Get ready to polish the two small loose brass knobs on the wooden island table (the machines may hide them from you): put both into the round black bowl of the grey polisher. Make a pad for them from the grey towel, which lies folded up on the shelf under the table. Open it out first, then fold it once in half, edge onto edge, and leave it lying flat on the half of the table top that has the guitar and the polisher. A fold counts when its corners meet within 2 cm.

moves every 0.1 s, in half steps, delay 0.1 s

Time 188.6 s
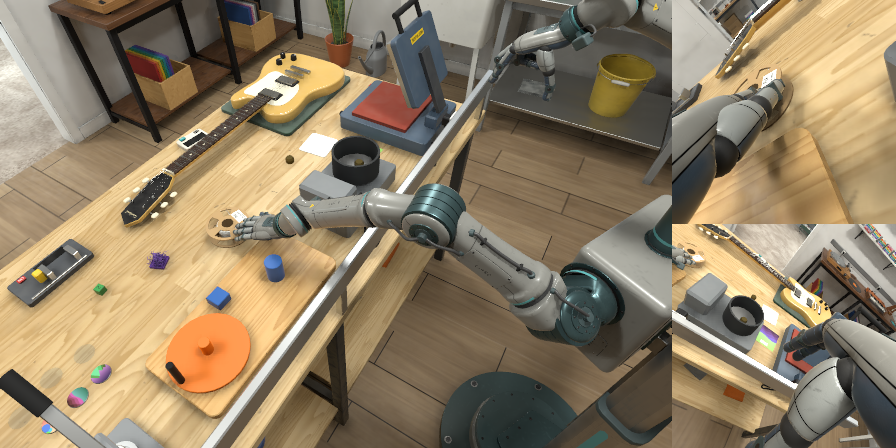C549 R588626451500600500424500564093t515490622i524603619m506605623r492532579l482532570e683619444 L447726434496600507588507453026t555397575i527360592m504350596r483358592l460380581e533641376

L515498490496500493500
Lm500502503
L502502499m500503504
L500502500m500502503
hold
L500500500
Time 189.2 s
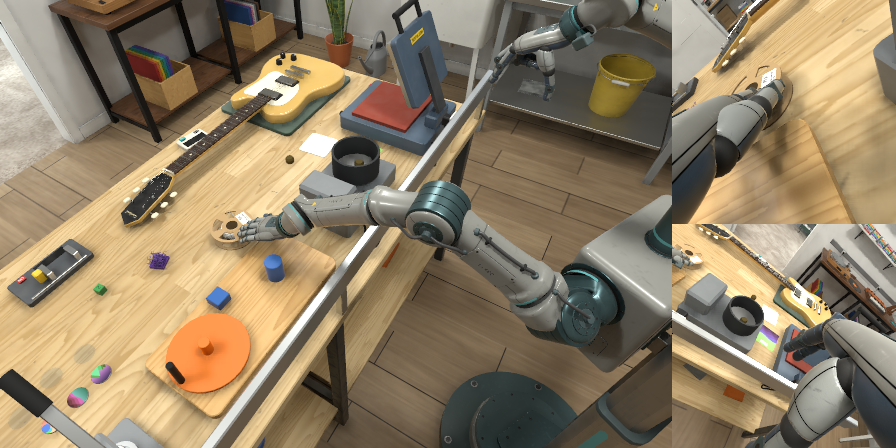C549 R588626451500600500424500564093t515490622i524603619m506605623r492532579l482532570e683619444 L450725433499600505588503453026t555396575i527360592m504350597r483358592l460380581e534638374

L500484500m500501501
L500466500m500501501
L498444501
L500434500m500499499
L501430502
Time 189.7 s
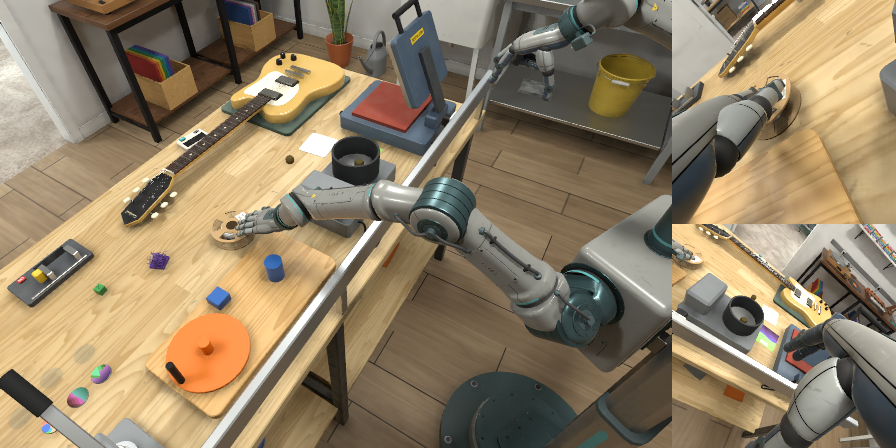C549 R587626451500600500424500564093t515490622i524603619m506605623r492532579l482532570e683619444 L450716433499600505588503453026t555396575i527360592m504351598r483358592l460380581e536635373

L501434502
L500460500
L498486501
hold
L500502500
